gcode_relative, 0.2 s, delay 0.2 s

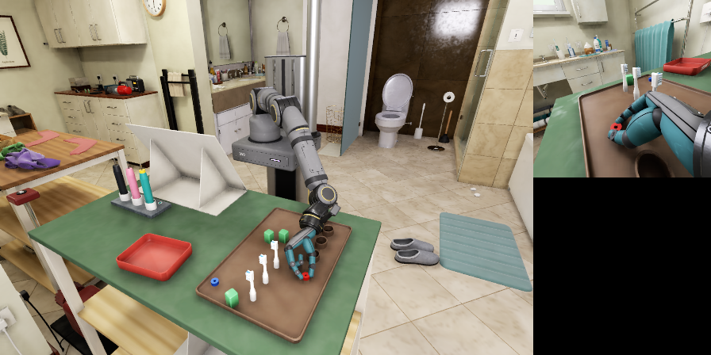R 581 413 15, 58 54 -61, 68 -73 0, 5, tips 14 25 104, 13 50 105, 5 37 58. Base. Camera 1039 601 507, -77 -47 -43, -51 86 -4

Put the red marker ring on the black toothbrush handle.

G91 G1 X-11.4 Y-4.2 Z27.7 A-0.1 B0.0 C-0.7 S0.0
M100 (thumb) 0.1 -4.5 2.4
M100 (index) -0.1 3.9 2.3
